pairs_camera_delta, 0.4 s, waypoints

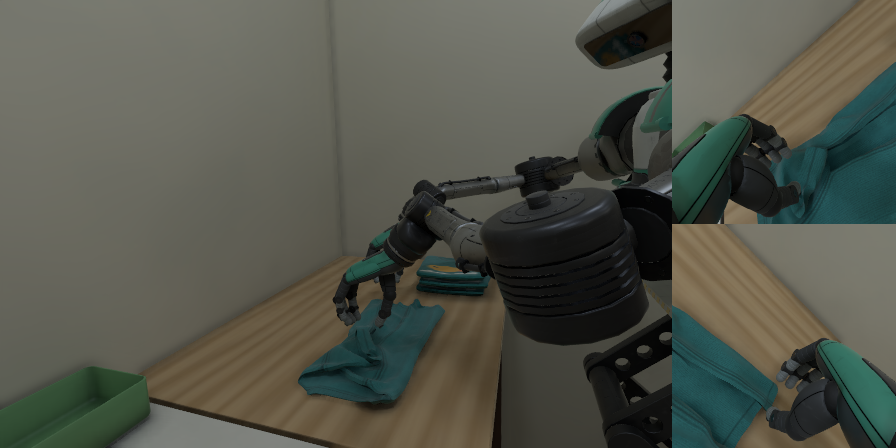R 123 129 1006, 5 99 14, -97 1 24, 31, tips 15 24 124, 21 70 125, 4 70 126, -13 71 122, -28 73 109. L 56 165 734, -3 98 19, 89 11 -45, 31, tips 15 -25 124, 21 -70 125, 4 -72 125, -12 -72 122, -27 -74 109. Base. Camera 1160, -6 -99 -15

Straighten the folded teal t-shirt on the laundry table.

R: position x=+0 y=+0 z=+0 grip=+1 thumb thumb_x=+0 thumb_y=-1 thumb_z=+0 index index_x=+0 index_y=+0 index_z=+0 middle middle_x=+0 middle_y=+1 middle_z=+0 ring ring_x=+0 ring_y=+0 ring_z=+0 little little_x=+0 little_y=+0 little_z=+0 | L: position x=-4 y=+7 z=+6 rotation rx=-0.5 ry=-15.8 rz=-1.2 grip=-10 thumb thumb_x=+0 thumb_y=-4 thumb_z=-1 index index_x=+0 index_y=+4 index_z=+0 middle middle_x=+0 middle_y=+4 middle_z=-1 ring ring_x=+0 ring_y=+2 ring_z=+0 little little_x=+0 little_y=+3 little_z=+0 | base forward=+0 left=+0 turn_left=+0.0
